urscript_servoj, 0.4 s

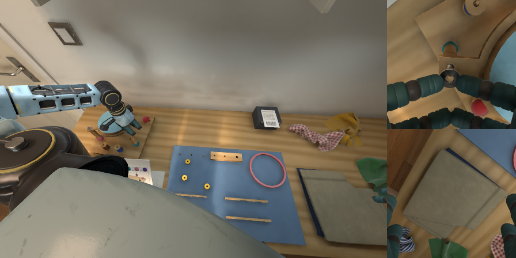R joints 86 94 -88 113 90 -88 -41, 378 -440 282, 0 0 -100, 50 87 0, 112, tips 19 -66 131, 19 66 131, -19 66 131, -19 -66 131. L joints 77 104 -108 118 77 -62 -81, 293 457 142, 0 0 -100, 14 99 0, 9, tips 19 11 109, 19 -14 109, -19 -7 108, -19 6 108. Torso joints 802. Base. Head 29 57. Camera 113 33 709, 47 26 -84, 48 -88 0
servoj([1.5056, 1.6421, -1.5319, 1.9700, 1.5665, -1.5393, -0.7228]) # right
rq_move(0) # right
set_thumb([0.019, -0.066, 0.131]) # right
set_index([0.019, 0.066, 0.131]) # right
set_middle([-0.019, 0.066, 0.131]) # right
set_ring([-0.019, -0.066, 0.131]) # right
servoj([1.3508, 1.8150, -1.8878, 2.0668, 1.3473, -1.0796, -1.4087]) # left
rq_move(234) # left
set_thumb([0.019, 0.011, 0.109]) # left
set_index([0.019, -0.014, 0.109]) # left
set_middle([-0.019, -0.007, 0.108]) # left
set_ring([-0.019, 0.006, 0.108]) # left
set_torso([0.802])
set_base([0.000, 0.000, 0.0000])
set_head([0.4999, 1.0005])

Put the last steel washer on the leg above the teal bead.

servoj([1.5057, 1.6430, -1.5318, 1.9708, 1.5666, -1.5394, -0.7228]) # right
servoj([1.3369, 1.8008, -1.8999, 2.0575, 1.3361, -1.0549, -1.4336]) # left
rq_move(255) # left
set_thumb([0.019, 0.009, 0.108]) # left
set_index([0.019, -0.009, 0.106]) # left
set_middle([-0.019, -0.005, 0.106]) # left
set_ring([-0.019, 0.004, 0.106]) # left
set_base([0.000, 0.000, 0.0001])
set_head([0.4994, 0.9979])
